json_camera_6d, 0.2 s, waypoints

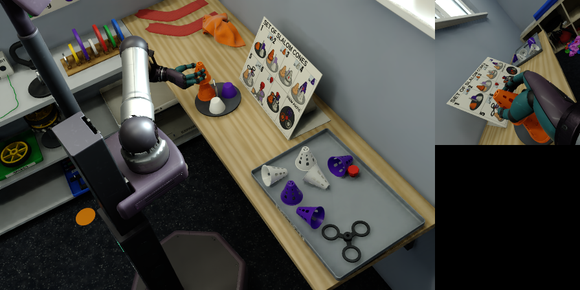R -71 -304 1941, 92 -33 23, 40 66 -63, 40, tips 15 15 124, 24 67 126, 6 73 125, -10 41 61, -21 40 55. Base. Camera 1434, -16 -63 -76
{"arm": {"position": [-0.071, -0.304, 1.941], "rotation": [-0.059, -0.672, -0.738, 0.398, 0.662, -0.635], "gripper": 0.040, "thumb": [0.015, 0.015, 0.124], "index": [0.024, 0.067, 0.126], "middle": [0.006, 0.073, 0.125], "ring": [-0.010, 0.041, 0.061], "little": [-0.021, 0.040, 0.055]}, "base": [0.000, 0.000, 0.000]}

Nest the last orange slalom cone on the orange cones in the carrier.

{"arm": {"position": [-0.067, -0.310, 1.949], "rotation": [-0.067, -0.670, -0.740, 0.394, 0.664, -0.636], "gripper": 0.026, "thumb": [0.015, 0.020, 0.124], "index": [0.023, 0.065, 0.125], "middle": [0.007, 0.071, 0.125], "ring": [-0.010, 0.041, 0.061], "little": [-0.021, 0.040, 0.055]}, "base": [0.000, -0.001, 0.000]}
